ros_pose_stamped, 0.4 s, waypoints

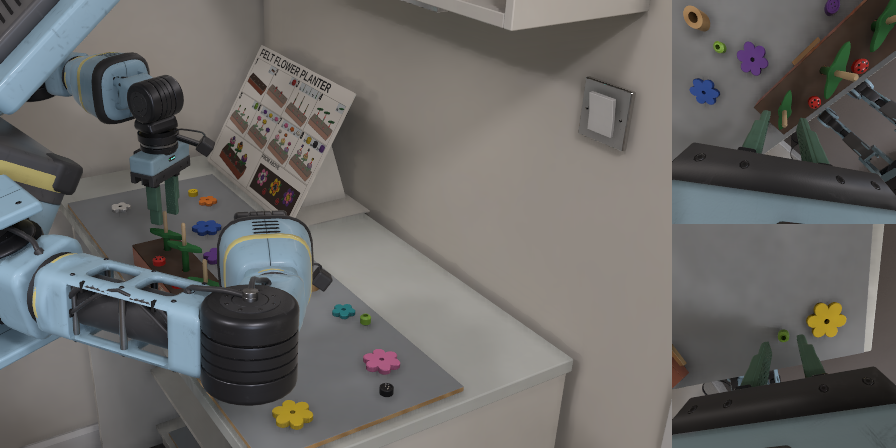R 379 -323 54, 0 0 -100, -17 -98 0, 36. L 463 88 122, 0 0 -100, -91 -42 0, 38. Base. Camera -214 -1161 784, 59 68 -44, 76 -65 1
right_pose: {position: {x: 0.3787, y: -0.3229, z: 0.0542}, orientation: {x: 0.996, y: -0.087, z: -0.002, w: 0.001}}
right_gripper: {position: 0.0363}
left_pose: {position: {x: 0.4634, y: 0.0876, z: 0.1221}, orientation: {x: 0.842, y: -0.539, z: 0.001, w: 0.000}}
left_gripper: {position: 0.0381}
base: {forward: 0.0000, left: 0.0000, turn_left: 0.000}

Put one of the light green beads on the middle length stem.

right_pose: {position: {x: 0.3787, y: -0.3230, z: 0.0543}, orientation: {x: 0.996, y: -0.087, z: -0.002, w: 0.001}}
left_pose: {position: {x: 0.4891, y: 0.0866, z: 0.1582}, orientation: {x: 0.886, y: -0.463, z: 0.001, w: 0.000}}
left_gripper: {position: 0.0343}
base: {forward: 0.0000, left: 0.0002, turn_left: 0.000}
